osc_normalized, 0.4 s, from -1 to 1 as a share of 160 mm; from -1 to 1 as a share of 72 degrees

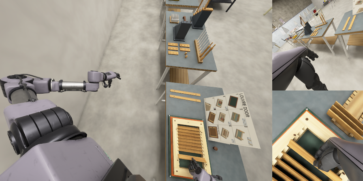R 347 -456 46, 59 41 -70, -55 -43 -72, 0, tips 15 40 124, 21 55 125, 5 54 125, -12 42 56, -28 39 51. L 361 437 260, 0 0 -100, -100 0 0, 96, tips 15 12 123, 26 -105 124, 5 -106 125, -16 -106 122, -40 -102 103. Base. Camera 204 40 954, 30 27 -92, 67 -74 0

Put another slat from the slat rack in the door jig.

[0.066, 0.042, -0.063, 0.006, 0.005, 0.008, 1.00, 0.004, -0.005, 0.007, 0.000, -0.006, -0.001, 0.000, 0.000, 0.000, -0.001, 0.006, 0.000, -0.001, 0.006, 0.000, 0.000, 0.000, 0.000, 0.000, 0.000, 0.000, -1.00, 0.000, 0.000, 0.000, 0.000, 0.000, 0.000, 0.000, 0.000, 0.000, 0.000, 0.000, 0.000, 0.000, 0.000, 0.000, 0.000, 0.000, 0.000]
